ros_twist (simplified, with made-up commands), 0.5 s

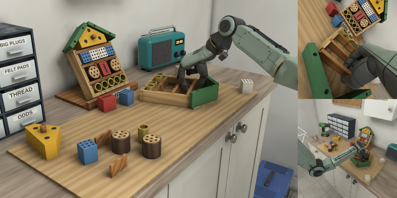R 647 -123 44, 6 -17 -98, 93 37 -1, 17, tips 19 38 148, 31 74 150, 8 73 149, -13 51 69. Base. Camera 61 805 469, 60 -69 -40, -76 -65 0

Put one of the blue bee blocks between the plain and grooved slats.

twist: {linear: {x: -0.001, y: 0.018, z: 0.054}, angular: {x: 0.01, y: 0.01, z: 0.02}}
gripper: {position: 0.039}
thumb: {thumb_x: 0.000, thumb_y: -0.016, thumb_z: 0.000}
index: {index_x: 0.000, index_y: 0.014, index_z: 0.001}
middle: {middle_x: 0.000, middle_y: 0.028, middle_z: -0.001}
ring: {ring_x: 0.000, ring_y: -0.002, ring_z: 0.011}
cmd_vel: {linear: {x: 0.000, y: 0.000}, angular: {z: 0.000}}
